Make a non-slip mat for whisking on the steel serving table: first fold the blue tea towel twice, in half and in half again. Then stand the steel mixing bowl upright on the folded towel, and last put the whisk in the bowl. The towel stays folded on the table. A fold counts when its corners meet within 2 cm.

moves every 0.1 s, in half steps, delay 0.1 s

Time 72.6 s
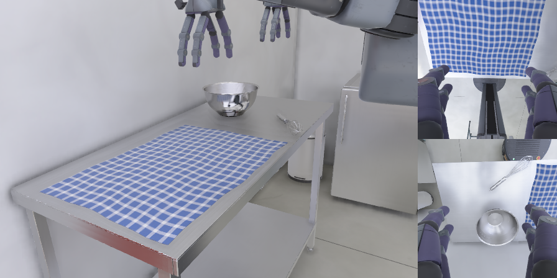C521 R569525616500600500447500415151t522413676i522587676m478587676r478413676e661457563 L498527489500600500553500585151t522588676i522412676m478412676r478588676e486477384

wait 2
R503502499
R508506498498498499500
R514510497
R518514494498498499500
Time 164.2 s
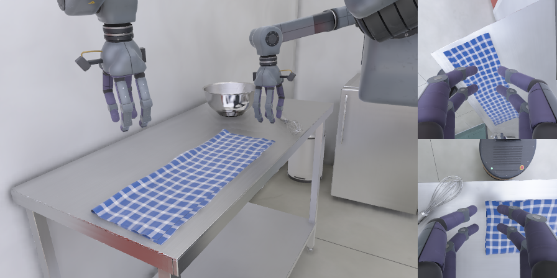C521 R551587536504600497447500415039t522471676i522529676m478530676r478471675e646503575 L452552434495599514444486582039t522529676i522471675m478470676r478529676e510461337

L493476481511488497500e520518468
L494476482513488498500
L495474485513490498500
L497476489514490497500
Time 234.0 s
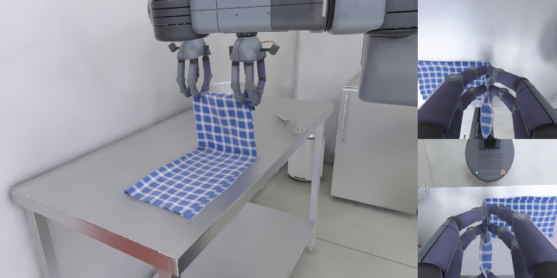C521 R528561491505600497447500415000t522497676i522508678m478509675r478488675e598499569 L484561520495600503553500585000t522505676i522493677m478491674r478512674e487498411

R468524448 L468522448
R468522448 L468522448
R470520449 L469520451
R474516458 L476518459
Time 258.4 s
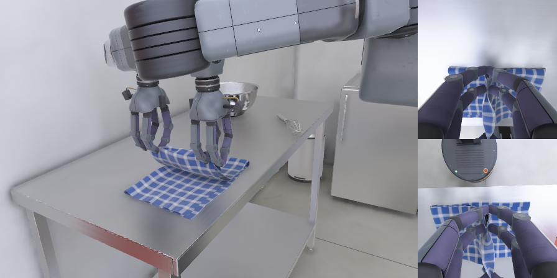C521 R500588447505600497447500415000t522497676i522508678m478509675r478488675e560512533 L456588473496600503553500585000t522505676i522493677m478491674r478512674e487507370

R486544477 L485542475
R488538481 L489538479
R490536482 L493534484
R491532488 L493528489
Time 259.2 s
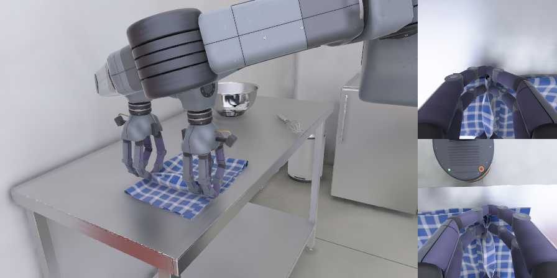C521 R496604439505600497447500415000t522497676i522508678m478509675r478488675e557519523 L451603465496600503553500585000t522505676i522493677m478490674r478512674e489512367

hold
hold
hold
hold
R500500500
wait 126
Rt500529482i500456471m500462476r500537478 Lt500470482i500544471m500535478r500465480
Rt500528483i500458473m500464478r500535480 Lt500471483i500542473m500533480r500467482
Rt500530481i500455469m500461475r500538477 Lt500469481i500545469m500536477r500464479
Rm500460474r500539476 Lm500537477r500463478
Rt500531480i500454468 Lm500537476
hold
hold
Li500546468
hold
hold
hold
hold
hold
hold
hold
hold
hold
hold
hold
hold
hold
hold
hold
hold
hold
hold
hold
hold
hold
hold
hold
hold
hold
hold
hold
hold
hold
hold
hold
hold
hold
hold
hold
hold
hold
hold
hold
hold
hold
hold
Ri500454469 Li500545469m500537477
R498500499t500523486i500463477m500468482r500532483 L498500499t500476486i500536477m500530483r500470484
R496500495t500509494i500482490m500484493r500517494 L498500496t500491494i500517490m500515494r500484495
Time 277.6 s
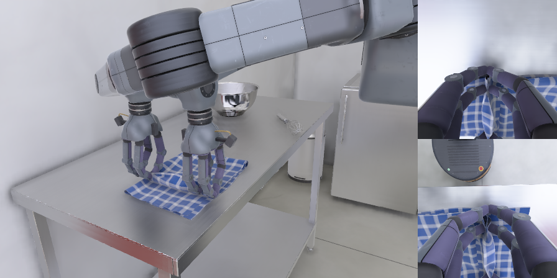C521 R495604439505600497447500415000t522497676i522508678m478509675r478488675e557519523 L451603465496600503553500585000t522505676i522493677m478490674r478512674e489512367

R497500493t500489499i500505497m500505500r500498500 L497500493t500509499i500494498m500496501r500502501
R497502493t500495500i500501499m500500501r500503501 L497500493t500505500i500497499m500499502r500499502
R495502492t500489500i500510500m500509500r500494501 L494500491t500511500i500489500m500491501r500508501
R493500489499500502500t500495501i500506501m500506501r500496501 L491500488t500505500i500494500m500495500r500504501
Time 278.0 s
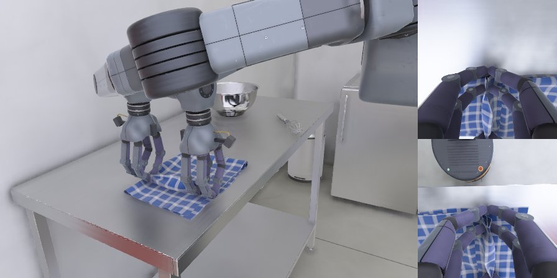C521 R495604438505600497447500415001t522490675i522510675m478512676r478488675e556520522 L450603464496600503553500585001t522511676i522490675m478488676r478513675e489512366

R488500481496500502500t500490500i500511500m500512500r500488500 L490500482t500510500i500490500m500490499r500510500
R485500475496500502500t500498500i500503500m500503500r500496500 L488500477t500503500i500496500m500497500r500502500
R484498469495500504500t500492500i500508500m500507500r500492500 L483500471t500507500i500492500m500493500r500507500e504488481
R480498467495500504500t500497500i500503500m500501500r500498500 L480500467t500503500i500496500m500497500r500503500
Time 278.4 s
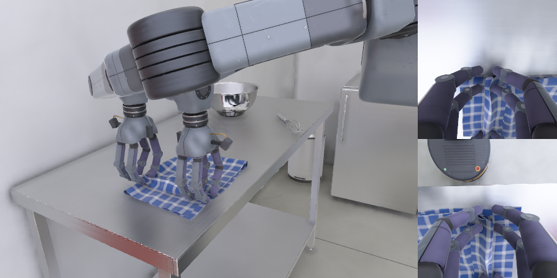C521 R492604433503600495447497415019t522481676i522519676m478521676r478479676e555520518 L447603460496600503553500585020t522520676i522481676m478479676r478520676e490510362

R480498464493500503500t500492500i500508500m500506500r500494500 L479500466t500507500i500493500m500493500r500507500
R479498466492500505500t500498500i500503500m500502500r500498500 L480502464t500503500i500497500m500497500r500503500
R479498466492500505500t500494500i500506500m500506500r500494500 L478502463t500505500i500494500m500495500r500506499
R479498466492500505500 L480502464r500505499
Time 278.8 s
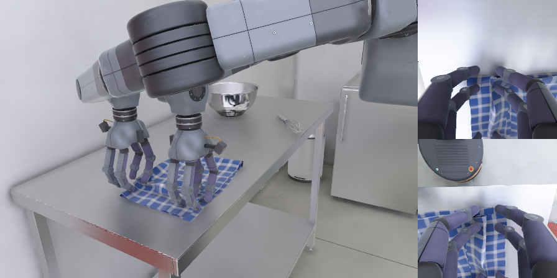C521 R487604425500600490448492415032t522474676i522525676m478525676r478474676e553521512 L442603452496600503553500585033t522526676i522474676m478474676r478527676e491509358

R480498467494500506500 L479500466t500503500m500497500r500505499
R482498468494500506500 L479500469r500503500
R482498468492500505500i500501500 L481502470
R483498471492502505500 L484502472r500499500
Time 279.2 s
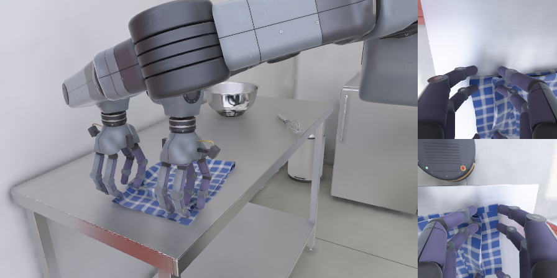C521 R483604419498599486448487416039t522470676i522529676m478529676r478470676e552522508 L438604445496600503553500585040t522529676i522471676m478471676r478532675e492509355

R483498474495500504500 L485500475
R486500477495500504500 L485500475r500498500
R487498478495500504500 L486500477
R488498481496500502500 L488500481r500497501
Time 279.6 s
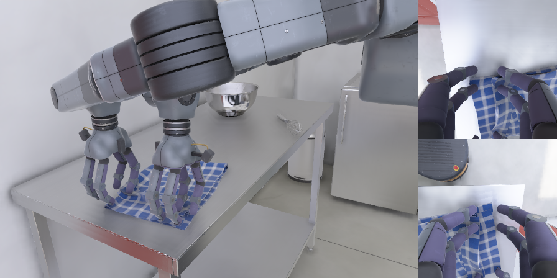C521 R479603412495598482448482416040t522470676i522530676m478529676r478470676e552523503 L435604439496600503553500585040t522530676i522470676m478470676r478532676e493509352

R490488485 L490490485
R493476489 L494478487
R499454495499500502500 L499454495
R503436502 L502434504
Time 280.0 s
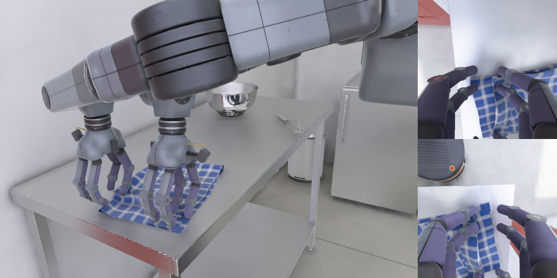C521 R476600409494598480448480417040t522470676i522530676m478529676r478470676e551521501 L432601435496600503553500585040t522530676i522470676m478470676r478529676e495507349

R511428516 L508426517
R517432526 L517434526
R516450531 L519450530
R515470525 L516470528
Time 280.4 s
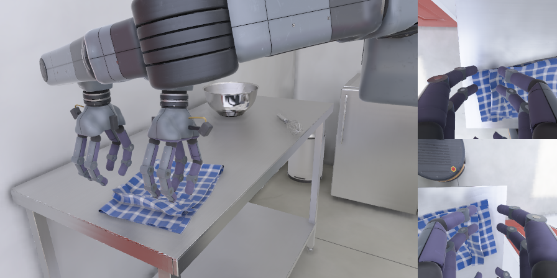C521 R478586412493598480448479417040t522470676i522530676m478529676r478470676e550516507 L434587438495600503553500585040t522530676i522470676m478470676r478529676e494504349

R510486515 L507486516
L502496504
hold
hold
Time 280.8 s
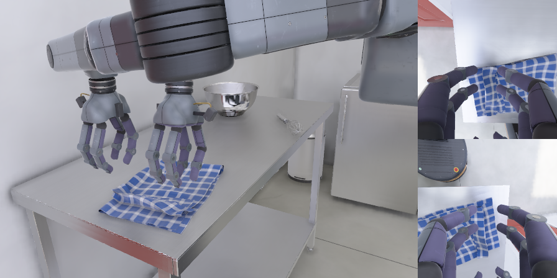C521 R480582415493598480448479417040t522470676i522530676m478529676r478470676e551514511 L436583442495600503553500585040t522530676i522470676m478470676r478529676e494504350

R513496517501500498500t500499500i500501500m500501500 L503500502500492500500t500503500i500497500m500497500r500504499
R526490539503500499500 L505500503500482500500t500512500i500488500m500488500r500512499
R534484560505500499500 L506500506501474498500t500519500i500481500m500481500r500520500
R543480573507500497500 L509500505501468498500t500524500i500475500m500475500r500525500
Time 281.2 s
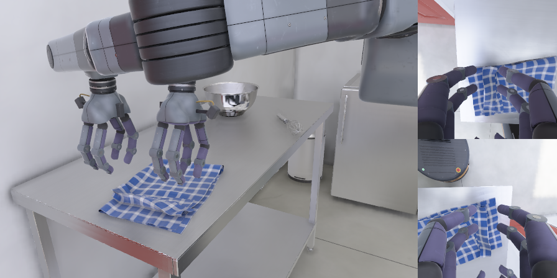C521 R484580421494598481448481417042t522470676i522530676m478530676r478470676e553513519 L437583442495600503545500589055t522537676i522464676m478464676r478536676e494504350

R548478578507500497500 L508502502498464499500t500519500i500480500m500480500r500520500e498494503
R549478577507500497500 L508502502498464499500
R549480577508500495500 L507500504501464498500
R548480578508500495500 L507500504501464498500t500501500
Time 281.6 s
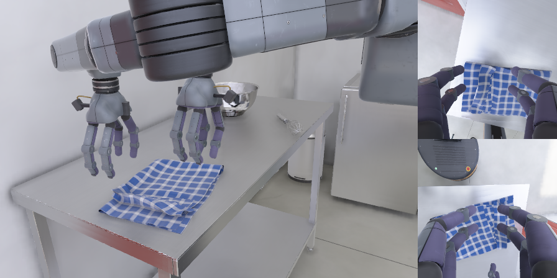C521 R493576436494599485448485416042t522469676i522530676m478530676r478470676e559511531 L438583443496600501522500597098t522559676i522442676m478442676r478558676e493503351

R548478578508500495500 L508500502500464500500
R547478577508500495500 L508502502500464500500
R548480578508500495500 L508502502501464498500
R548478578507500497500 L509502505501466498500
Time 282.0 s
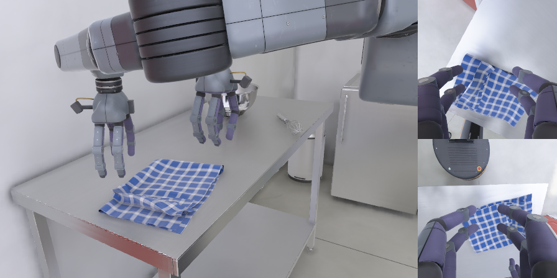C521 R505571455497600491447491415042t522469676i522530676m478530676r478470676e571506549 L440584444496600501490499600100t522560676i522441676m478441676r478559676e493504351

R548478578509500496500 L511504505500466500500
R547480577509500496500 L513504506500464500500
R546480579508500495500 L511506505501464498500
R546480579507500497500 L514506504499464497500
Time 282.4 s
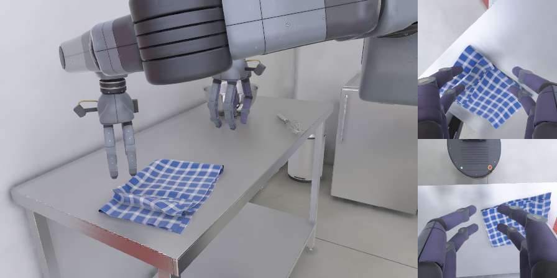C521 R516567473498600497447496415042t522469676i522530676m478530676r478470676e584503560 L442585445497600501464498593100t522560676i522441676m478441676r478559676e493504351

R541484574505500496500 L520510505498464499500
R536488568 L525516508500466500500
R532492564 L533522511501466498500
R529494560503500499500 L540526510501464498500e500502500
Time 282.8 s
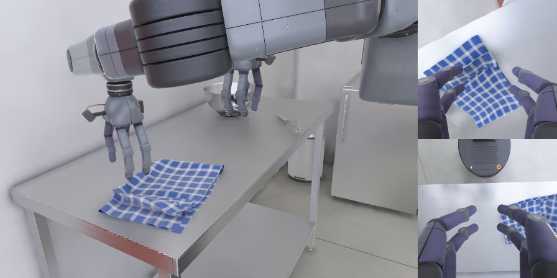C521 R524564487499600499447499415042t522469676i522530676m478530676r478470676e595501567 L446587446498600500442499582100t522560676i522441676m478441676r478559676e493505351

R526494561e555490522 L545528511501464498500
R525494559e556490520 L545530511501464498500
R526496561e558492516 L547532512501464498500
R526496561 L547532512498466499500
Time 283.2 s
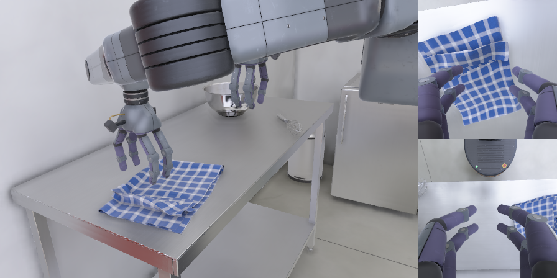C521 R531562502499600500447500415042t522469676i522530676m478530676r478470676e612499573 L457594449499600500420499559100t522560676i522441676m478441676r478559676e494506351

R524496557 L544530513498468499500
R524498550 L540528510501470498500
R514496534 L525518508503480499500
R507498519 L514510504500488500500
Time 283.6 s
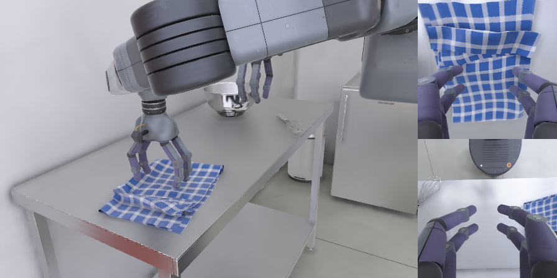C521 R536562514499600500447499415042t522469676i522530676m478530676r478470676e623499576 L466600451500600500408500539100t522560676i522441676m478441676r478559676e494508352

L506504501
hold
R500500500
hold
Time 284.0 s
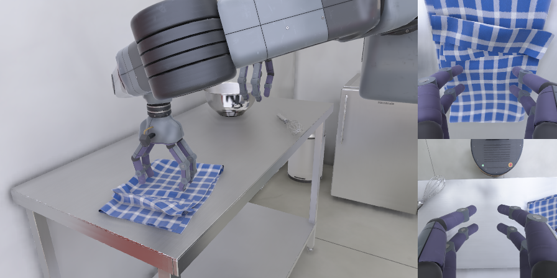C521 R536562515500600500447500415042t522469676i522530676m478530676r478470676e624499576 L467602451500600500407500535100t522560676i522441676m478441676r478559676e493508352

L500500500
L498510499
L498522499
L499522497
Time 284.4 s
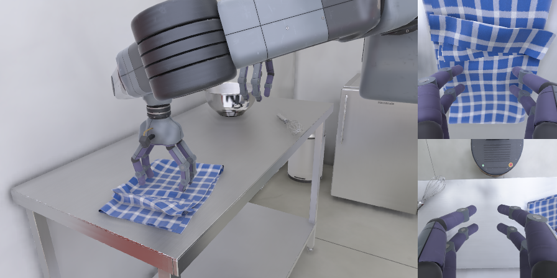C521 R537561515500600500447500415042t522469676i522530676m478530676r478470676e624499576 L467603451500600500407500536100t522560676i522441676m478441676r478559676e493509352

L501516498
L500508500
hold
hold
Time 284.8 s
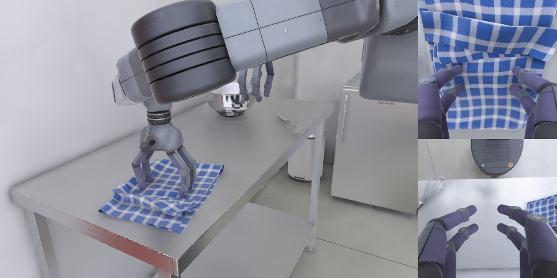C521 R537561515500600500447500415042t522469676i522530676m478530676r478470676e624499576 L467606451500600500407500536100t522560676i522441676m478440676r478559676e493510353

hold
L500502500
L500504500
hold
L501504498
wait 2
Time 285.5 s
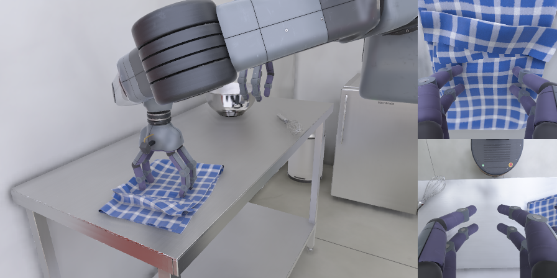C521 R537561515500600500447500415042t522469676i522530676m478530676r478470676e624499576 L467606451500600500407500536100t522560676i522441676m478440676r478559676e493510353

hold
L495504492500502500500
L490504485500504500500
L485504475500504500500m500500499
L483506466500506500500
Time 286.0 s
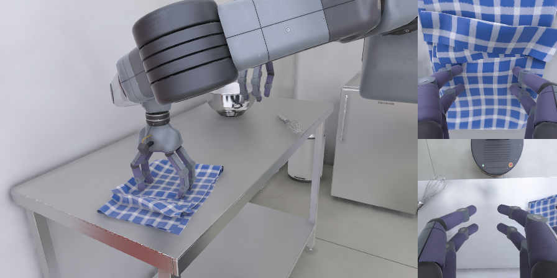C521 R537562515500600500447500415042t522469676i522530676m478530676r478470676e624499576 L466606449500600500407500538100t522560676i522440676m478440676r478559676e494510351

L480506460500508500500
L476504455500510500500m500501500
L472506453500510500500t500499500
L472506453498510499500
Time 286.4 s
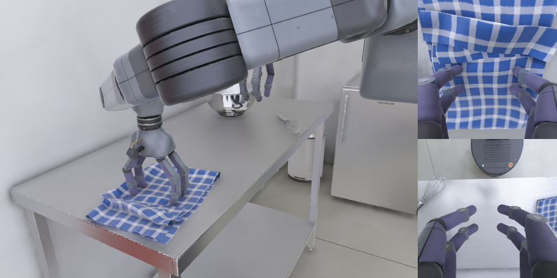C521 R537561515500600500447500415042t522469676i522530676m478530676r478470676e624499576 L462606442500600501410500543101t522560676i522440676m478440675r478560676e496509347

L473506451498510499500m500501501
L473506451500510500500
L473506451500510500500
L473508451498508499500i500501500
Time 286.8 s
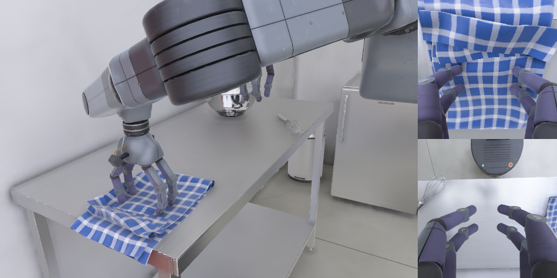C521 R537561515500600500447500415042t522469676i522530676m478530676r478470676e624499576 L456606432500600501413500549100t522559676i522440676m478440676r478560676e499507341

L475508452
L478508456499502502500
L478508459
L481508465
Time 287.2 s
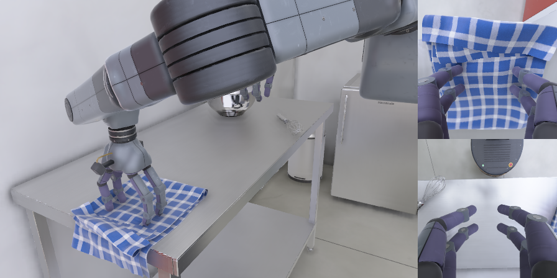C521 R537561515500600500447500415042t522469676i522530676m478530676r478470676e624499576 L450606423500600500415500553100t522559676i522441676m478441676r478560676e502506337

L484506472
L487506476
L490508482m500500501
L494508487
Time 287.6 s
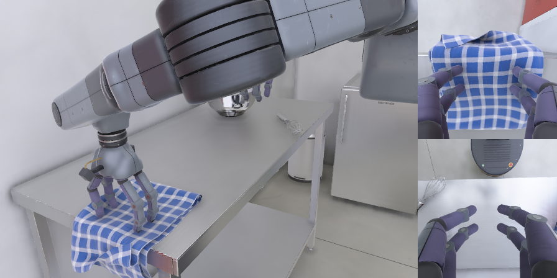C521 R537561515500600500447500415042t522469676i522530676m478530676r478470676e624499576 L446606416500600500415500553100t522559676i522441676m478441676r478560676e504505334

L496508491t500500499
hold
Lm500501500
hold
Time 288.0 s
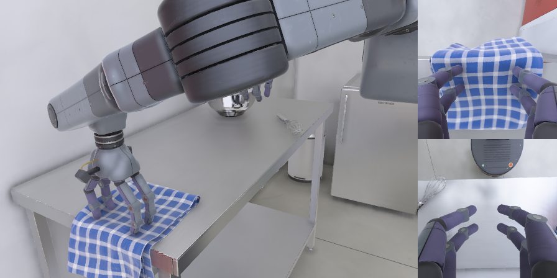C521 R537561515500600500447500415042t522469676i522530676m478530676r478470676e624499576 L446606416500600500415500553100t522559675i522441676m478440676r478560676e504505334

Lt500500501
hold
hold
hold
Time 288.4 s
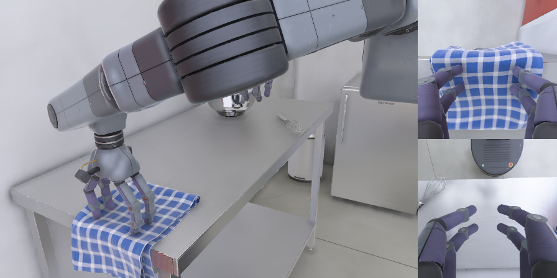C521 R537561515500600500447500415042t522469676i522530676m478530676r478470676e624499576 L446606416500600500415500553100t522560676i522441676m478440676r478560676e504505334

hold
hold
Lm500500499
hold
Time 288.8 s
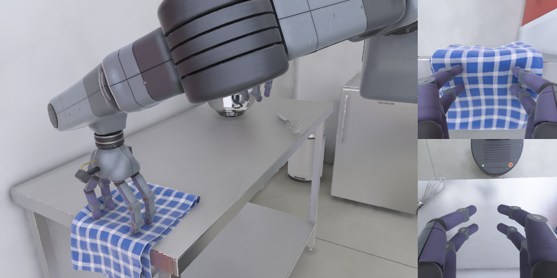C521 R537561515500600500447500415042t522469676i522530676m478530676r478470676e624499576 L446606416500600500415500553100t522559676i522441676m478440676r478560676e504505334

hold
Lt500501500m500501500
Li500500501m500501501
hold
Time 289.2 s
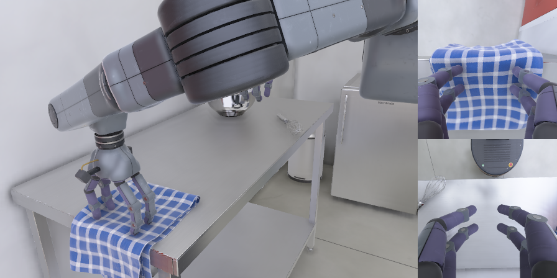C521 R537561515500600500447500415042t522469676i522530676m478530676r478470676e624499576 L446607416500600500415500553100t522560676i522440676m478440675r478560676e504505334

hold
Lr500499501
hold
hold
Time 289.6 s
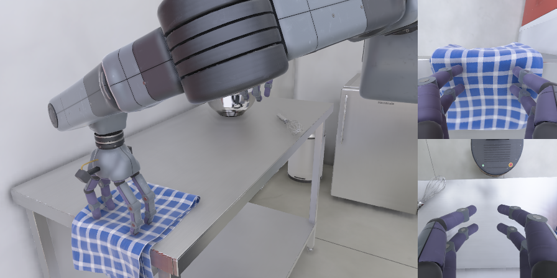C521 R537561515500600500447500415042t522469676i522530676m478530676r478470676e624499576 L446606416500600500415500553100t522560676i522440676m478440676r478560676e504505334

hold
Lt500500501i500500499
hold
hold
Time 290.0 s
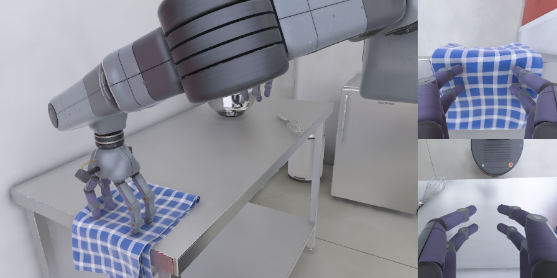C521 R537561515500600500447500415042t522469676i522530676m478530676r478470676e624499576 L446606416500600500415500553100t522560676i522440676m478440676r478559676e504505334

L502508501r500500499
L506508506t500500499
L511506513
L515506521
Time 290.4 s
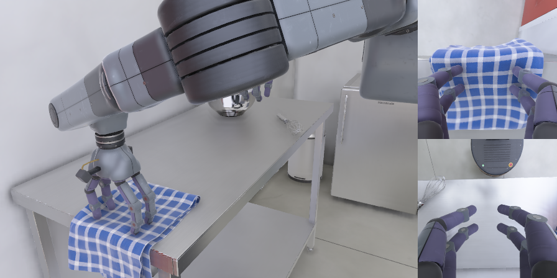C521 R537561515500600500447500415042t522469676i522530676m478530676r478470676e624499576 L446606416499600500415499553100t522560677i522440675m478440676r478559676e504505334

L519506530i500500501
L523506535
L526506539r500500501
L526506539
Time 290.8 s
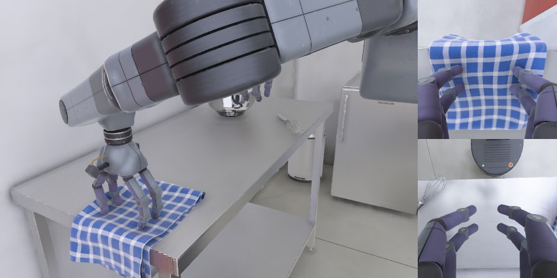C521 R537561515500600500447500415042t522469676i522530676m478530676r478470676e624499576 L450606422500600500415500553101t522560676i522440676m478440676r478559675e503506336

L527508540
L529508541
L528506543
L530506544i500501500m500501501
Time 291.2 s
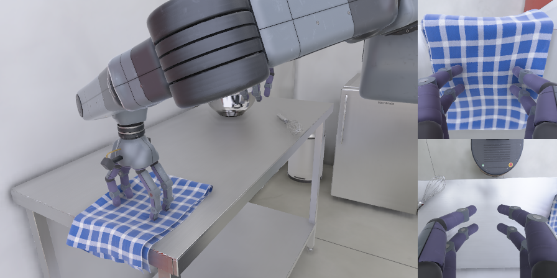C521 R537561515500600500447500415042t522469676i522530676m478530676r478470676e624499576 L456606431500600500415500553101t522560676i522440676m478440676r478560676e500508341

L528508543
L530506544
L531506542
L528508543
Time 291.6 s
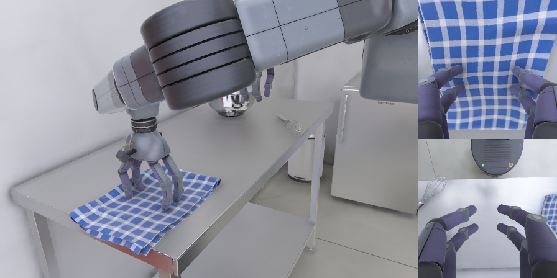C521 R537561515500600500447500415042t522469676i522530676m478530676r478470676e624499576 L461606439500600500415500553100t522560676i522440676m478441676r478560676e498509345

L526506542
L527506540
L525506536
L523506535m500500499
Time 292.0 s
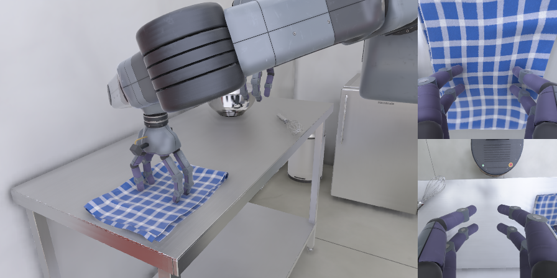C521 R537561515500600500447500415042t522469676i522530676m478530676r478470676e624499576 L466606448500600500415500553100t522560676i522440676m478441676r478560676e495511350

L521506531
L518506525
L514506520r500499499
L512506514
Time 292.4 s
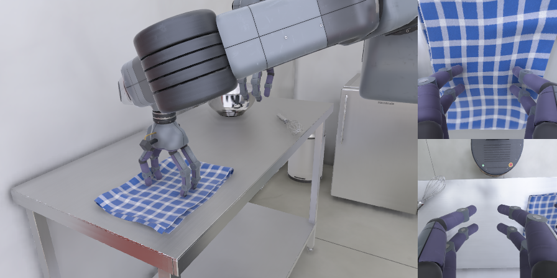C521 R537561515500600500447500415042t522469676i522530676m478530676r478470676e624499576 L471606455500600500415500553100t522560676i522441676m478441675r478560676e493513355

Lm500500501
hold
Lr500500501
L502506501
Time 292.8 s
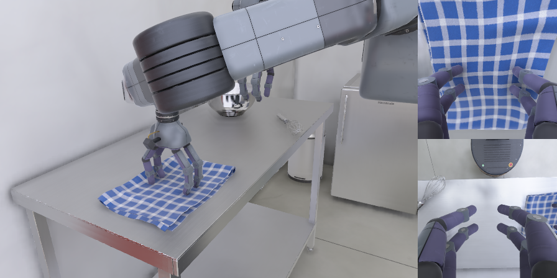C521 R537561515500600500447500415042t522469676i522530676m478530676r478470676e624499576 L472606456500600500415500553100t522560676i522441676m478441676r478559676e493513356

L502502501m500499500
L502484501
L502460501500498500500t500496500i500503500m500503500r500496500
L499452495500492500500t500488500i500512500m500512500r500488500
L498460485500486500500r500488500
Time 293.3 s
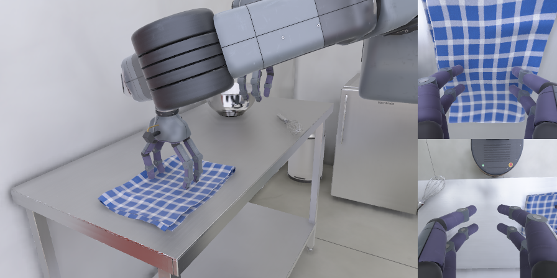C521 R536562515500600500447500415042t522469676i522530676m478530676r478470676e624499576 L472601456500600500414500552096t522557676i522442676m478442676r478557676e493512355

L495474478500478500500t500492500i500512500m500512500r500488500
L492486471500468500500t500491500i500512500m500512500r500488500
L491492469498464499500t500489500i500512500m500512500r500488500
L494492468498466499500t500489500i500512500m500512500r500488500
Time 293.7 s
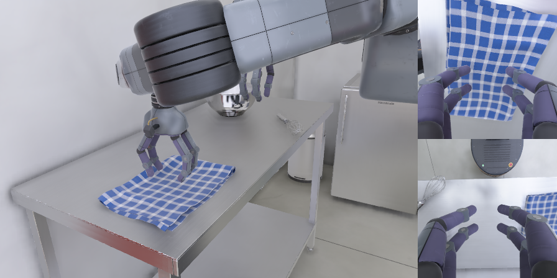C521 R537561515500600500447500415042t522469676i522530676m478530676r478470676e624499576 L470596451500600500406499534067t522544676i522458676m478458676r478542676e495510350

L494492468500466500500t500488500i500512500m500512500r500488500
L492492467500464500500t500488500i500512500m500512500r500488500
L491494469500464500500t500488500i500511500m500512500r500489500
L494496468500466500500t500495500i500506500m500506500r500494500
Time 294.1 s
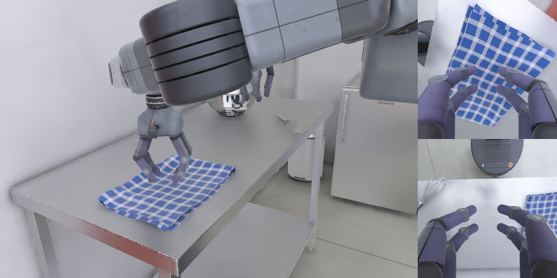C521 R537561515500600500447500415042t522469676i522530676m478530676r478470676e624499576 L468594444500600500400500507037t522528676i522472676m478472676r478527676e498508344

L496498467500466500500t500495500i500504500m500504500r500496500
L496498467500464500500t500491497i500514495m500514495r500486495
L496500467500464500500t500498500i500502500m500502500r500499500
L496500467498466499500
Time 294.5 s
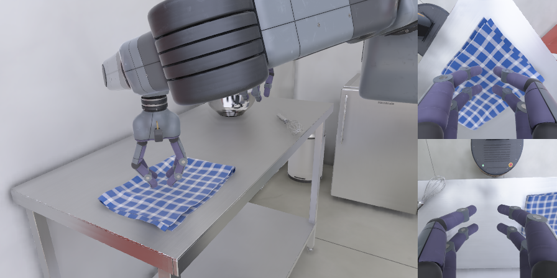C521 R536561515500600500447500415042t522469676i522530676m478530676r478470676e624499576 L467594437499600500402499479016t522519674i522483674m478483674r478516674e501507339

L497502466498466499500m500494502
L499504467500466500500
L501506468500466500500
L502508466500464500500i500499500
